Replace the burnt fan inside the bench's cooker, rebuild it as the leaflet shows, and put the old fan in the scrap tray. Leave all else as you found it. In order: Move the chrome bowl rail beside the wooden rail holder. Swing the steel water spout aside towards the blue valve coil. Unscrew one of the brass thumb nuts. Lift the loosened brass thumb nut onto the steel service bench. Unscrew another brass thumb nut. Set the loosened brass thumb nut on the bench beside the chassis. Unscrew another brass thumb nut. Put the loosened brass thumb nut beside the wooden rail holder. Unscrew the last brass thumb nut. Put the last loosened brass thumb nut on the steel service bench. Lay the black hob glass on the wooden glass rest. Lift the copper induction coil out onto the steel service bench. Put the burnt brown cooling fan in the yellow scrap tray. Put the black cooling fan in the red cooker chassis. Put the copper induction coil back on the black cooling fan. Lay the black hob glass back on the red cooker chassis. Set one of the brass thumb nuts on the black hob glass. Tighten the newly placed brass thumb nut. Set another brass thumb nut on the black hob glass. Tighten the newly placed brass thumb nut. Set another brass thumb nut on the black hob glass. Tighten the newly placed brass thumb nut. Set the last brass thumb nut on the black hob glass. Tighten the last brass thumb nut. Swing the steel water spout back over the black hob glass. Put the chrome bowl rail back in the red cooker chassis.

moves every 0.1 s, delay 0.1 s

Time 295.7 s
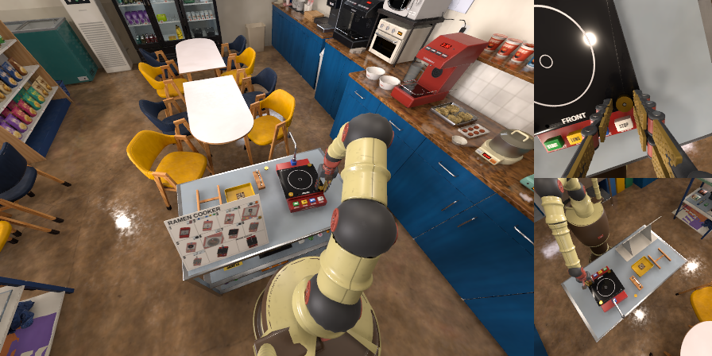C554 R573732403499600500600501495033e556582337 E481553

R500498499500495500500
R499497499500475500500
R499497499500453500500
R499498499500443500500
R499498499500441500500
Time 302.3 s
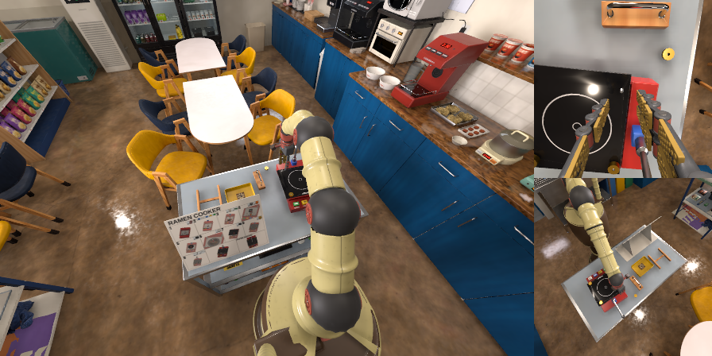C554 R515723441502600498449502586044e525596352 E481553

R456499528500451501500
R457504528500450501500
R464512524501451501500
R474520517501455501500
R487527507501464501500
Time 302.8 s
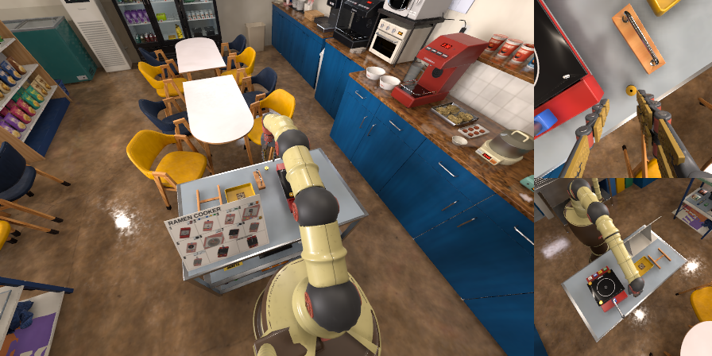C554 R495729454502600499401502512044e515616360 E481553

R497531499501473501500
R502528497501484501500
R502521499501492500500
R502510499
hold
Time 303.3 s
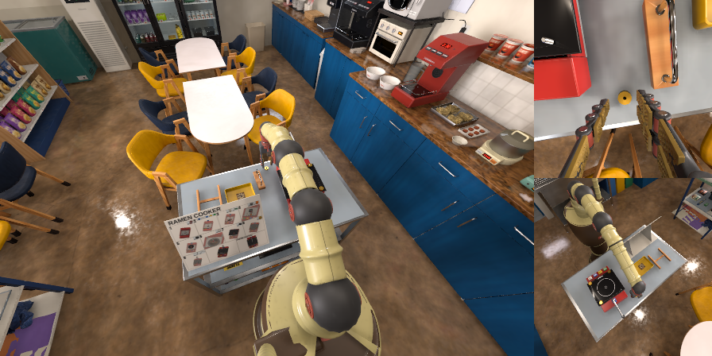C554 R494742454502600499401502483044e514626362 E481553

R500497499
hold
hold
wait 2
R501498498
R502497498
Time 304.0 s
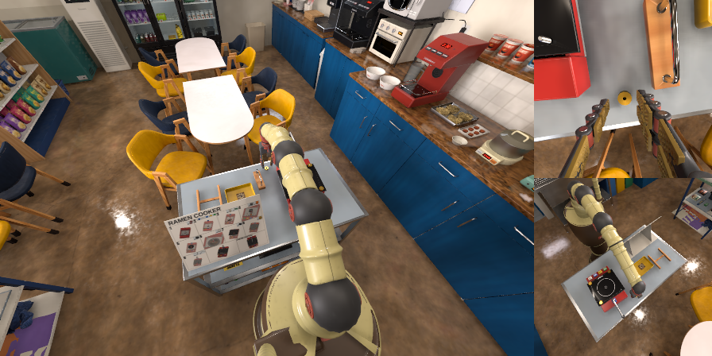C554 R494742454502600500401502483044e514626362 E481553

R502497498
hold
hold
hold
R498507499
R496516499501500500471
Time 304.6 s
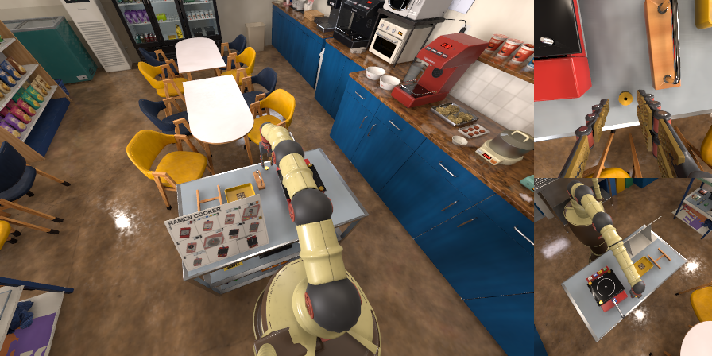C554 R495742454502600500401502483044e514627362 E481553

R497521499
R499517500
R501509499
hold
R501497497
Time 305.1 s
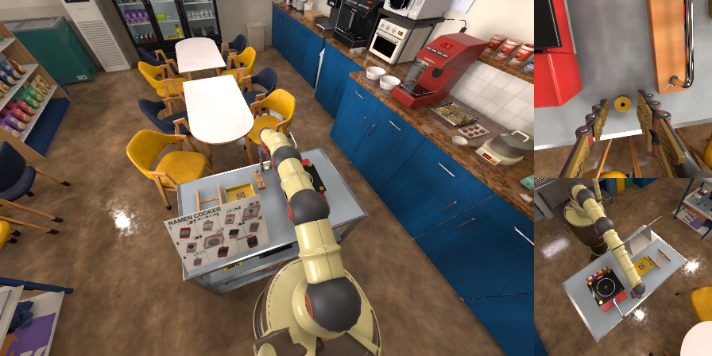C554 R494751455502600501401502483040e513633362 E481553

hold
hold
hold
R500489498500495500500
R501479497500487500500
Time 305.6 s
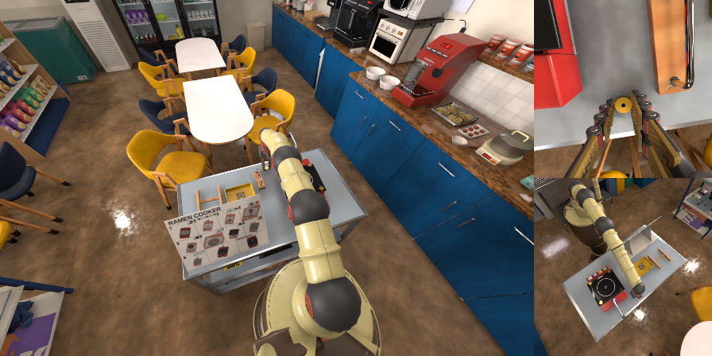C554 R494751454502600501402502483024e513632363 E481553

R504473495500473501500
R509474490499460500500
R513476487500452500500
R515476486500449500500
R517475485499448500500
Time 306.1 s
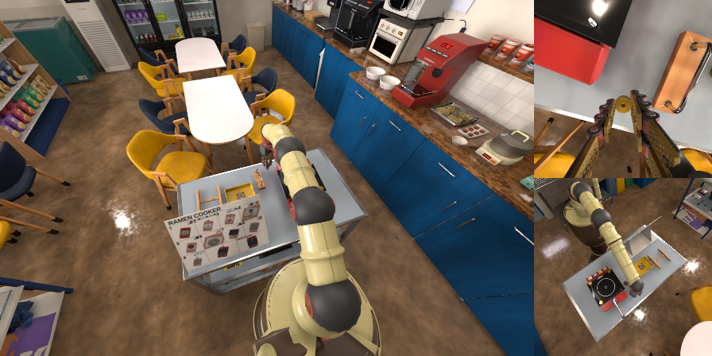C554 R498738451500600502434502425024e516615359 E481553

R518475485499447499500
R519476485500447499500
R519476485500447500500
R519475485499447500500
R518475485499447499500
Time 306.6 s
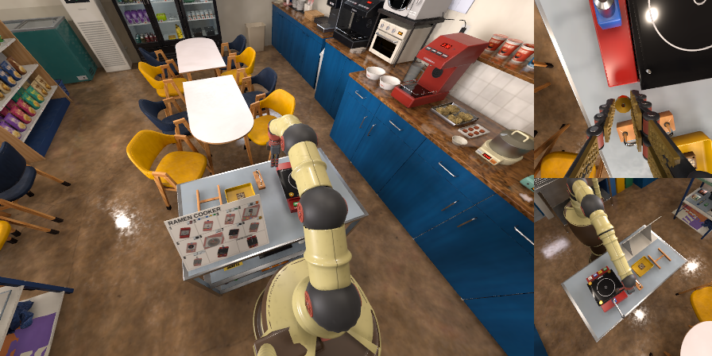C554 R508726444499600502527502404024e522599354 E481553

R517476484499447499500
R517476484500448500500
R516479486500454500500
R514486488499462500500
R509499492499475500500
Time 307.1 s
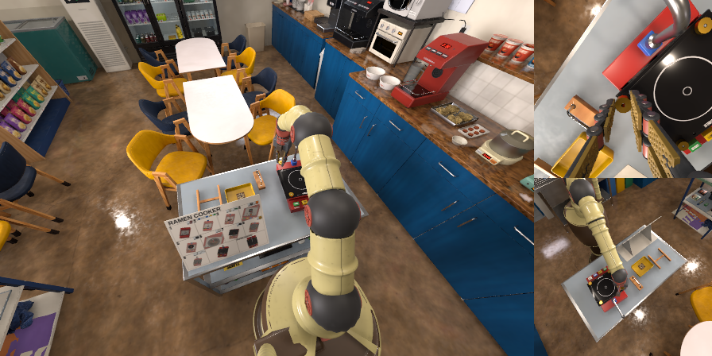C554 R517715438498600501593502464024e526587348 E481553

R504509496500487500500
R501509498
R500502499
hold
hold
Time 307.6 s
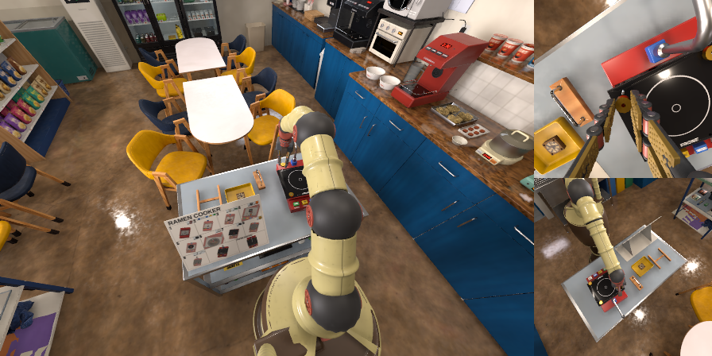C554 R519718436498600500598502481024e527588348 E481553

hold
hold
hold
hold
hold
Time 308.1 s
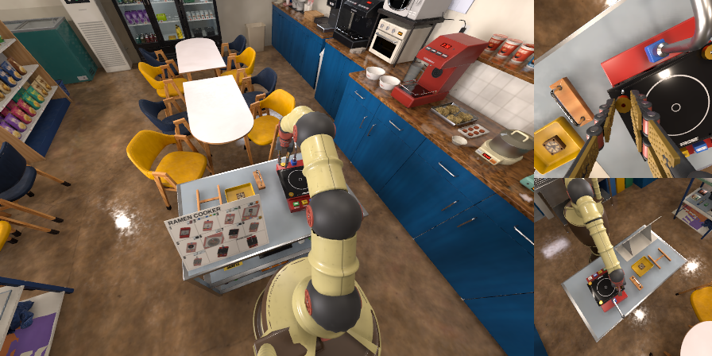C554 R519718437498600500598502481024e527589348 E481553

R499498499
hold
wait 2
R500506499
R499515499
R499519499
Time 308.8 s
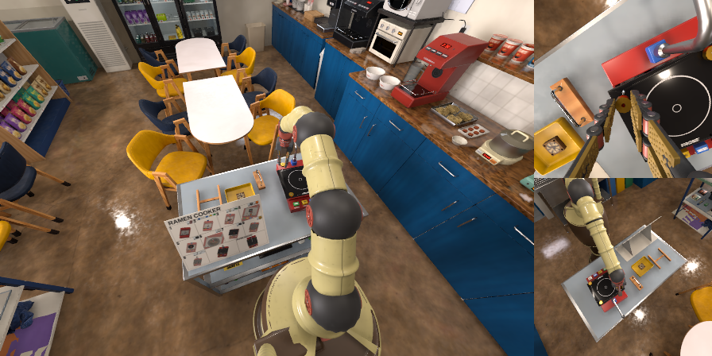C554 R518720437498600500598502481024e526591350 E481553

R499517500
R500513499
R500509498
R501507498
R501506498
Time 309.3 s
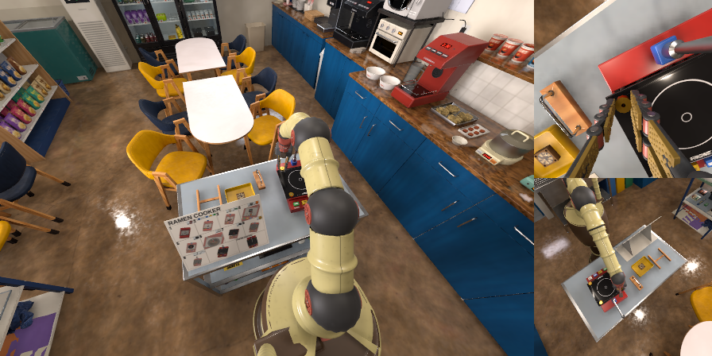C554 R518728437498600500598502481024e526595351 E481553

R501505498
hold
R499498499
hold
hold
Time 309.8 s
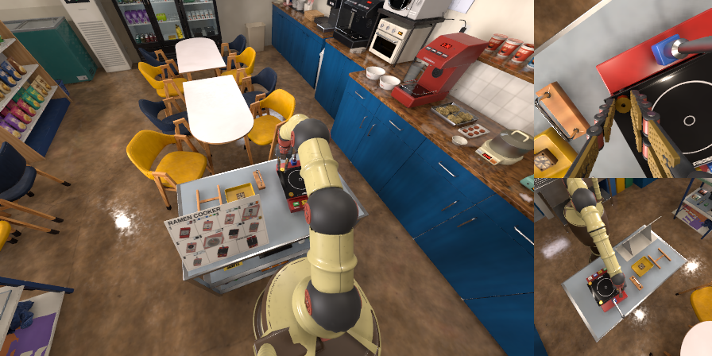C554 R518730437498600500598502481024e526596352 E481553

Re498512502
hold
hold
R500501499
R499503499500504500500
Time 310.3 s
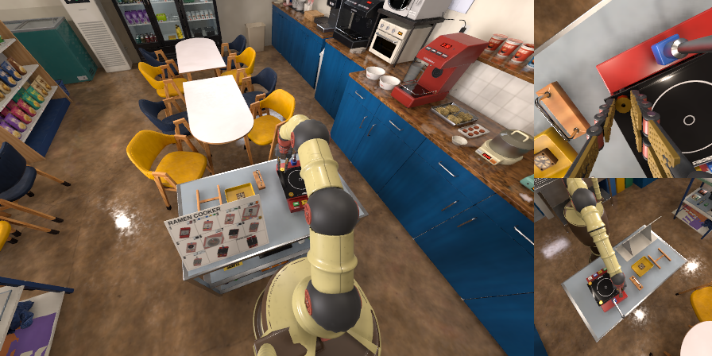C554 R518730437498600500598502481024e526597352 E481553

R500502499500524500500
R500500499500547500500
R500500499500557500500
R500500499500559500500
R500500498500560500500
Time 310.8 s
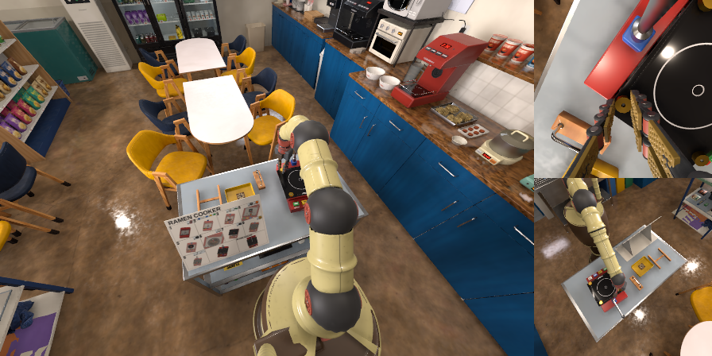C554 R519731437499600501564501423024e526598352 E481553

R501500498500560500500
R501500498500559500500
R501500497500559500500
R501500497500560500500
R501500497500560500500
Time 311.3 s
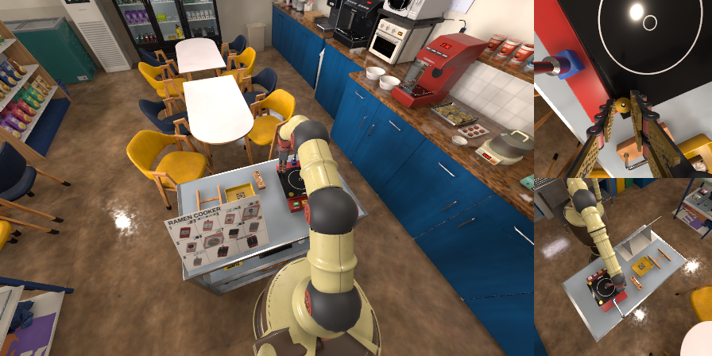C554 R519731436500600502459502409024e526598352 E481553

R500500497500559500500
R500500497500559500500
R500500497500559500500
R500500497500559500500
R499500497500559500500
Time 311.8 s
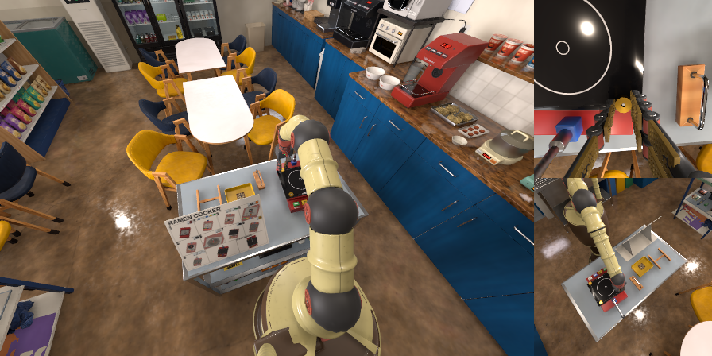C554 R518731435501600500400501497024e526598352 E481553

R499500497500559500500
R499500497500559500500
R499500498500559500500
R498500498500559500500
R498501498500560500500
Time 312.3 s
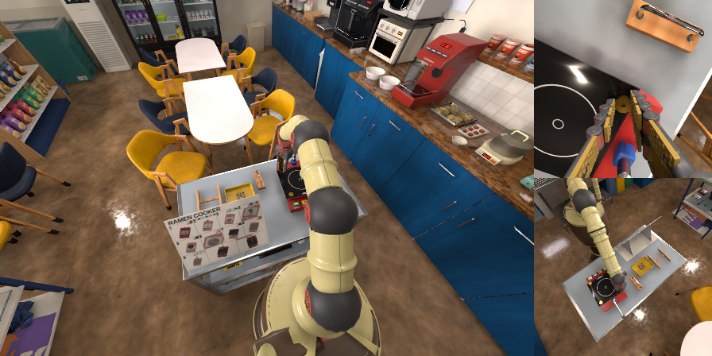C554 R517731436501600499453501588024e526598352 E481553

R498501498500560500500
R499501499500559500500
R499501499500559500500
R499501499500559500500
R498501499500559500500
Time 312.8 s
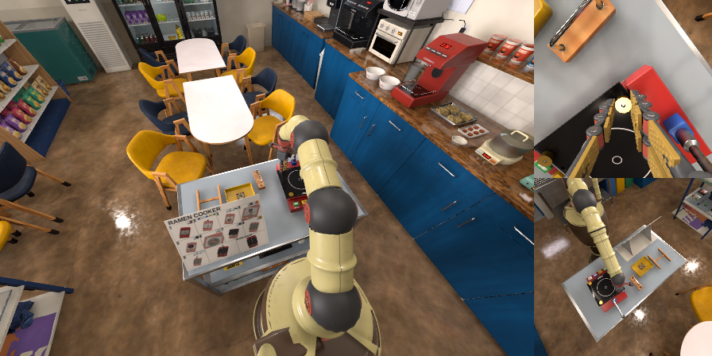C554 R517731437500600499559501581024e526598353 E481553

R499501499500555500515
R499501499500534500509
R499501499500512500500
Re499510500
hold
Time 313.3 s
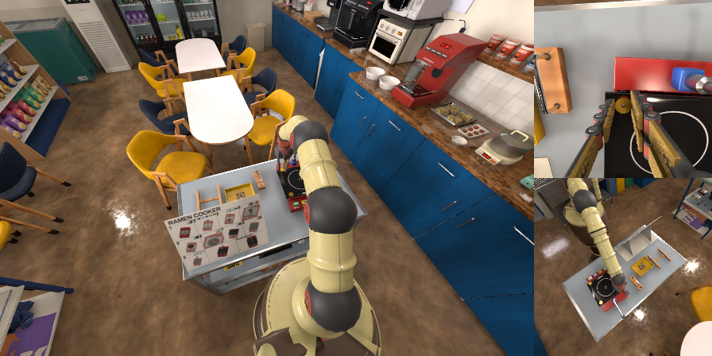C554 R518732437499600499595501530032e526599353 E481553

R500496498501500500500
R500497498501496500510
R500497498500476500500
R500498499500454500500
R500498499500443500500
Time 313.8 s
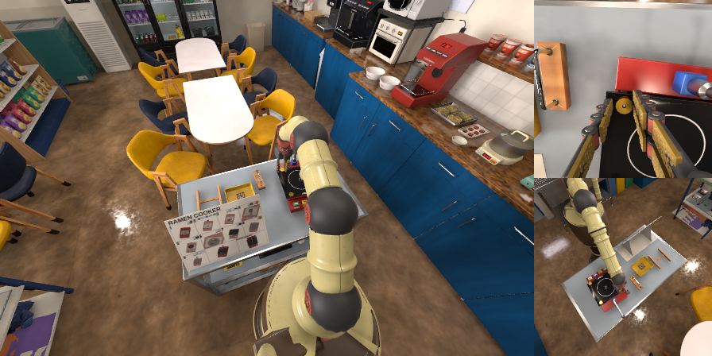C554 R517732437499600499585501553033e526598352 E481553

R500498498500441500500
R500498497500442500500
R500498497500442500500
R500498498500441500500
R500498499500441500500
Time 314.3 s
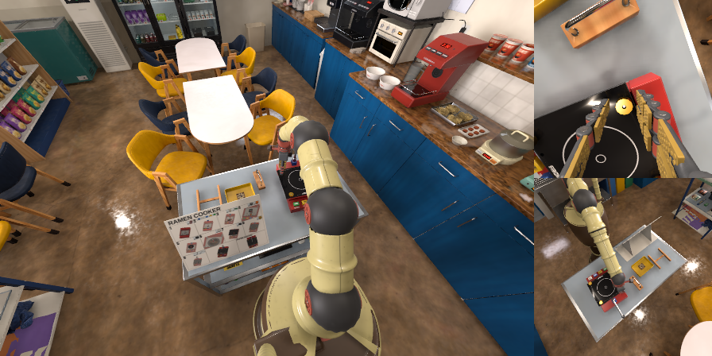C554 R517732436501600499491501600043e526598352 E481553

R500498499500442500500
R501498499500442500500
R501498499500442500500
R501499499500442500500
R501498499500442500500
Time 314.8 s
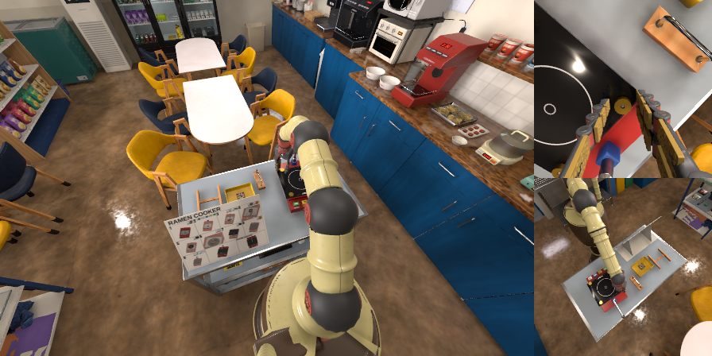C554 R517732435501600500407501537043e526598352 E481553

R501498498500441500500
R500498498500441500500
R499498498500442499500
R499498499500442499500
R499498499500442500500
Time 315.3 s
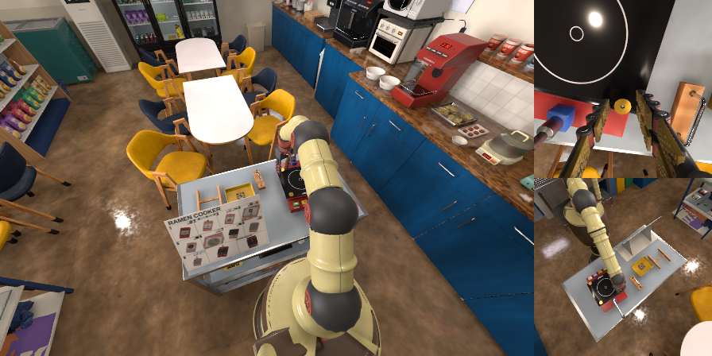C554 R518732435501600501426501433043e526598352 E481553

R500499499500441500500
R500498499500441500500
R500498499500442500500
R500498499500442501500
R500499498500442501500
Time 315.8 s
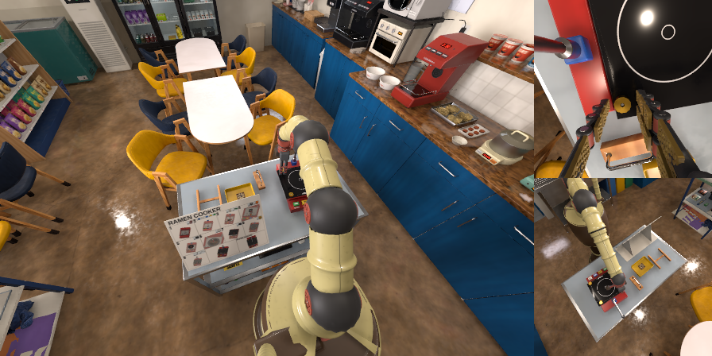C554 R519732436500600501527501404043e526598352 E481553

R500498499501442500472
R499498499501441500500
R499498498500445500500
R500498498500466500500
hold
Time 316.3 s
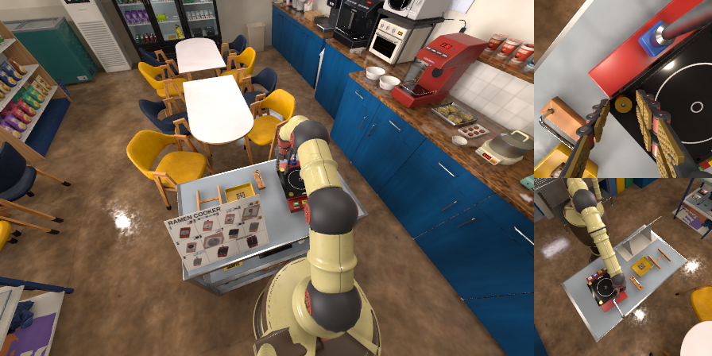C554 R518732437499600500597501474039e526598352 E481553

R500498499
hold
R500498499500500500500
hold
hold
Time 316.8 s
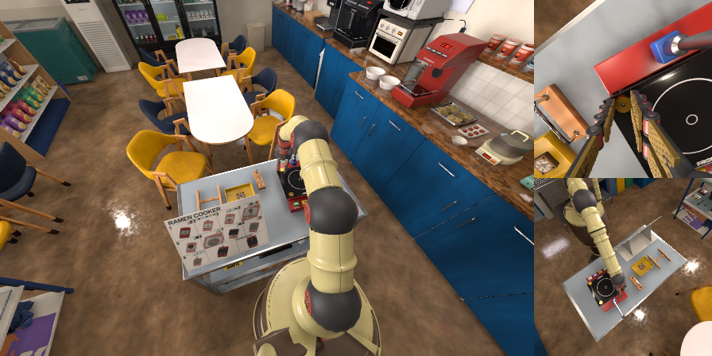C554 R518732437498600500598501478024e526598352 E481553

R500498499500525500500
R500498499500549500500
R500498499500558500500
R500498499500558500500
R500498499500558500500
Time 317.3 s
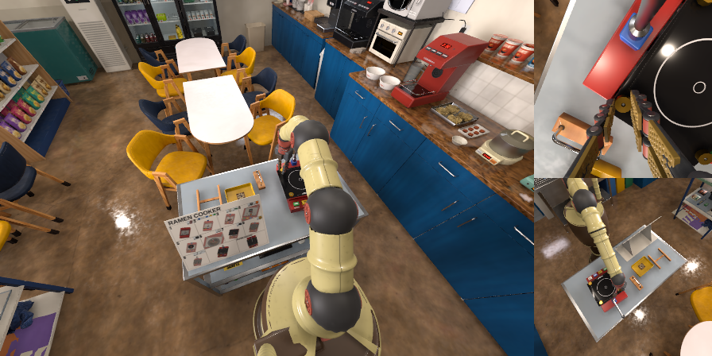C554 R519732436499600501561501421024e526598352 E481553

R500498498500559500500
R500498498500559500500
R500497497500558500500
R500497497500558500500
R500498497500559500500
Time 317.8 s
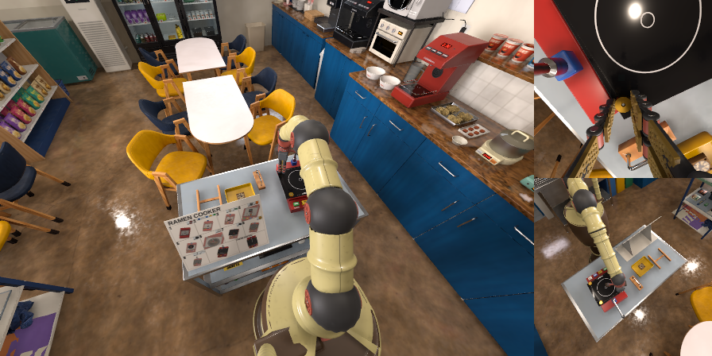C554 R519732435500600502457502410024e526598352 E481553

R500498497500559500500
R500498497500558500500
R499498497499558500500
R499498497499559500500
R499498497500559500500
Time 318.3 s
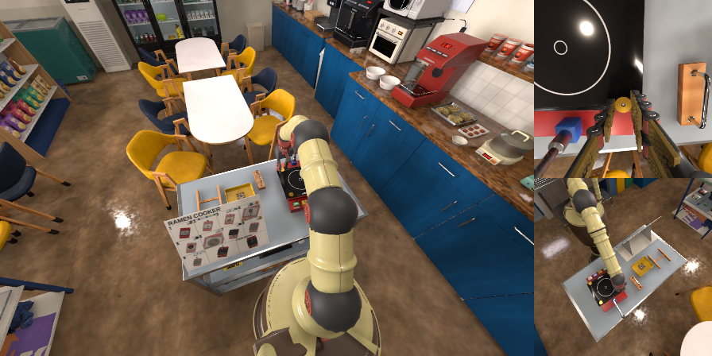C554 R518732435502600500400502499024e526598352 E481553

R499498496500559500500
R498498497500558500500
R498498497500558501500
R498498498500559501500
R497498498500559500500
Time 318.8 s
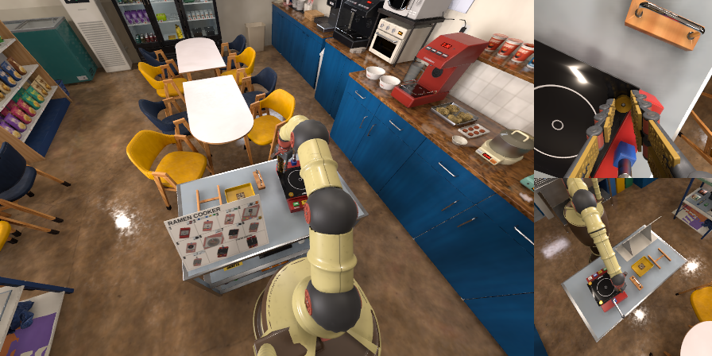C554 R517732436501600499454501589024e526598352 E481553

R497498498500558500500
R498499499500558501500
R498499499500559501500
R498499499500559500500
R498499499500558500500
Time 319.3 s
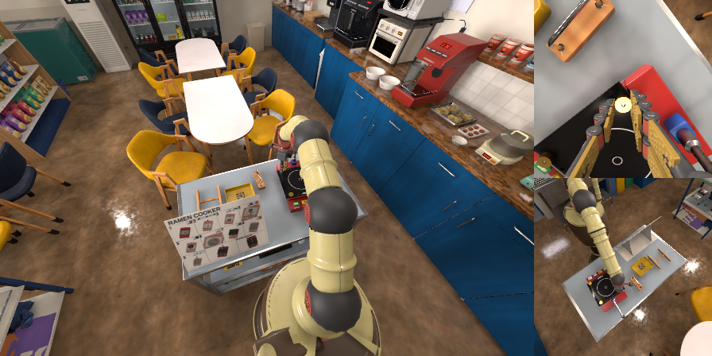C554 R517732437500600498559501580024e526598353 E481553

R498499499501554500514
R498499499501534500509
R499499499500512500500
hold
R499498499
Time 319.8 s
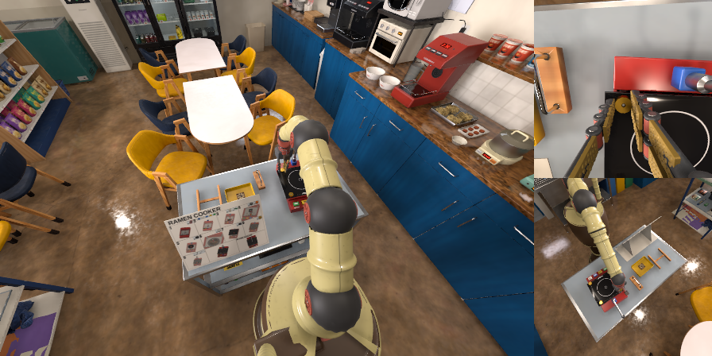C554 R518732437499600499596501530032e526598353 E481553

Re500509499
hold
hold
R500499498500496500510
R500499499500476500500
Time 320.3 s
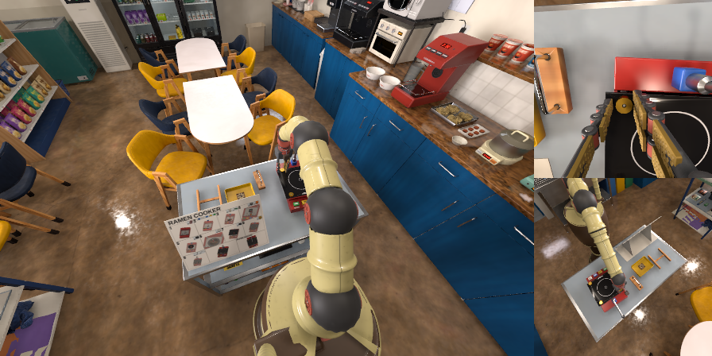C554 R518732437499600499595501531033e526599352 E481553

R500498499500454500500
R500498498500443500500
R500498497500441501500
R500498498500442501500
R500498499500442500500
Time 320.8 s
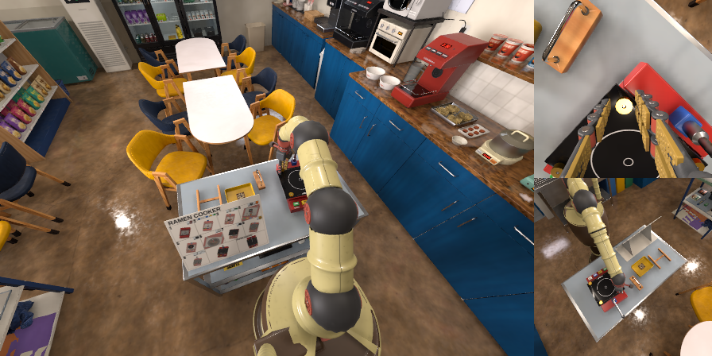C554 R517732436500600498534502594043e526598352 E481553

R500498499500441500500
R500499498500441500500
R500499498500442500500
R500498499500442500500
R500498499500442500500
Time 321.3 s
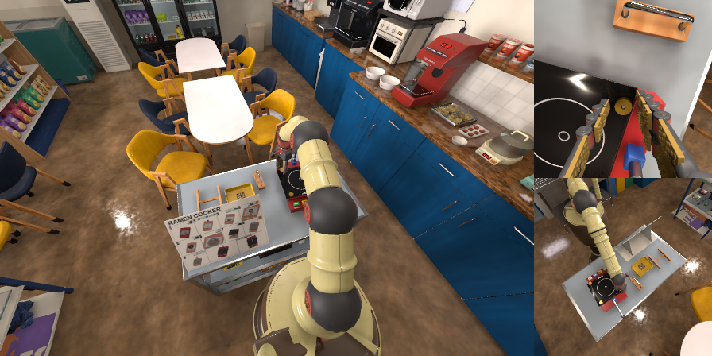C554 R517732435501600499432502573043e526598352 E481553

R500498499500442500500
R500498499500441500500
R501498499500441500500
R501498499500442500500
R500498499500442500500
